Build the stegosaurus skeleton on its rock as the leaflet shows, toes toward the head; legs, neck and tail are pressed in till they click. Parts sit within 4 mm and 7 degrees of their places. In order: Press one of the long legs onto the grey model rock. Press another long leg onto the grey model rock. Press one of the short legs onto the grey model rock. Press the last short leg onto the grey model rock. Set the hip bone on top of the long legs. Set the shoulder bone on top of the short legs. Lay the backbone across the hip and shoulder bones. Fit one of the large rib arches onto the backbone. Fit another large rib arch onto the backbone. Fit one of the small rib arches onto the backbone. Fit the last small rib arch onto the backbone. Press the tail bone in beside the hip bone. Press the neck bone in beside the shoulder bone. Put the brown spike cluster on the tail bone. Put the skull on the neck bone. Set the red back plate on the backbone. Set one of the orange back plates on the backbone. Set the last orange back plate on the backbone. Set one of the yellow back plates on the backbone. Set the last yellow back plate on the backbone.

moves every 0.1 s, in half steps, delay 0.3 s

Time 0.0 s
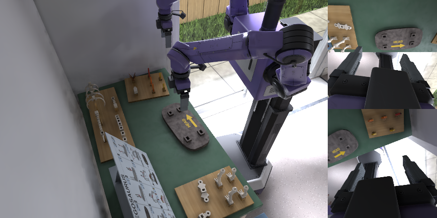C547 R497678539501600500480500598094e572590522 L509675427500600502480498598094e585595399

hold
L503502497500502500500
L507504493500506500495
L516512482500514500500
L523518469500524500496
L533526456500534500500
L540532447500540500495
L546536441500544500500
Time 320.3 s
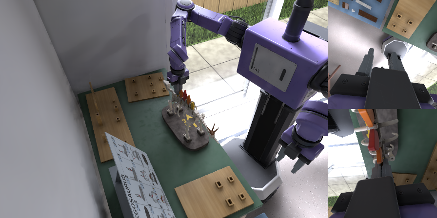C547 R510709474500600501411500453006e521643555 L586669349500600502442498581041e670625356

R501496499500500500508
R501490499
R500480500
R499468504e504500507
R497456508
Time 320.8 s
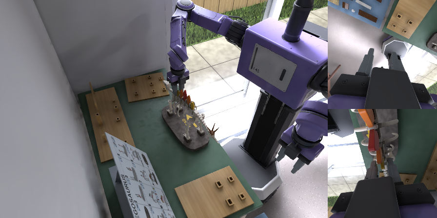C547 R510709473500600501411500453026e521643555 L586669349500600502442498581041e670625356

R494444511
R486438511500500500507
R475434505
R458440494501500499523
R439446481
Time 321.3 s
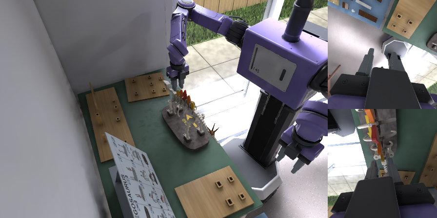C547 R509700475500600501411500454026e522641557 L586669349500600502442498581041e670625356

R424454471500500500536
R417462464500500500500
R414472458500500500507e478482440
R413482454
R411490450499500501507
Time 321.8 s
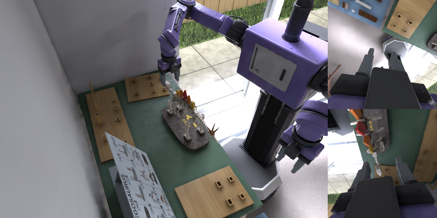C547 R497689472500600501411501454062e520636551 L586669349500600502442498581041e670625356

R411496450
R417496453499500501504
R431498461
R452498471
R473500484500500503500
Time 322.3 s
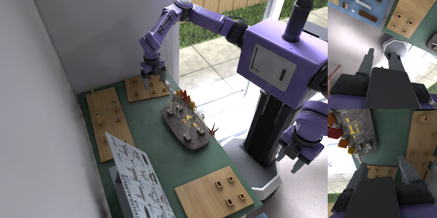C547 R481686463501600501412501453081e517633539 L586669349500600502442498581041e670625356

hold
R496500499
hold
hold
hold
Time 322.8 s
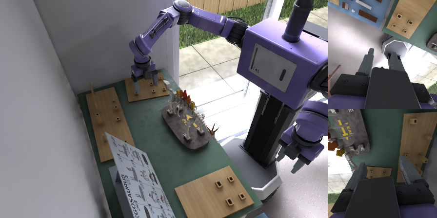C547 R473686458500600501412501453080e515633530 L586669349500600502442498581041e670625356

hold
hold
hold
hold
hold
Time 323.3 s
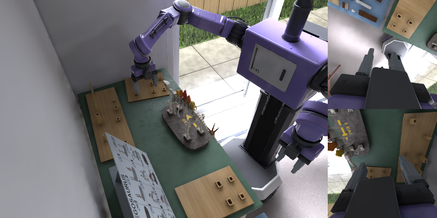C547 R473686458500600501412501453080e515633530 L586669349500600502442498581041e670625356

hold
hold
hold
hold
hold
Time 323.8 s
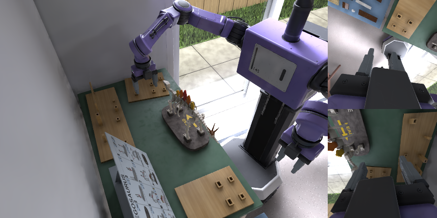C547 R473686458500600501412501453080e515633530 L586669349500600502442498581041e670625356

done
